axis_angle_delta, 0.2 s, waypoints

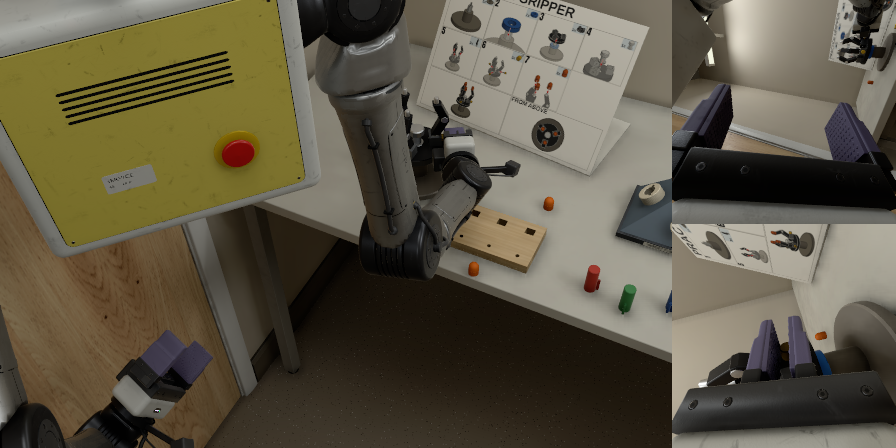R 347 -512 101, 94 -30 -17, -17 5 -98, 13. L -28 68 208, 38 -84 37, 37 -23 -90, 94. Base. Camera -683 -27 1100, 66 -15 -73, -31 -95 -9

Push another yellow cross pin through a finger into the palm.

right position: 0.0 0.1 -0.1; rotation: 0.83 0.51 0.24 0.4; gripper: 0.0
left position: 0.0 0.1 0.0
base: 0.0 0.0 0.0
